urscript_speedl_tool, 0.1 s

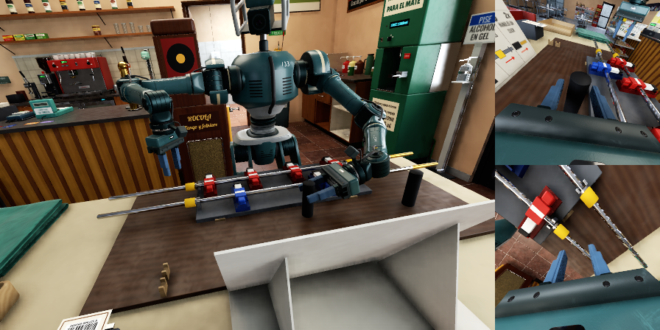R -264 303 652, 0 100 -1, -38 -1 -92, 41. L 140 349 536, -95 26 -17, -17 0 98, 50. Base. Camera 438, -3 43 90, 100 7 0

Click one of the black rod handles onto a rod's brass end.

speedl(in_tool([0.000, 0.000, 0.000, 0.00, 0.00, 0.00]), a=5) # right
rq_move(159) # right
speedl(in_tool([0.000, 0.000, 0.000, 0.00, 0.00, 0.00]), a=5) # left
rq_move(228) # left
set_base([0.000, 0.000, 0.00])
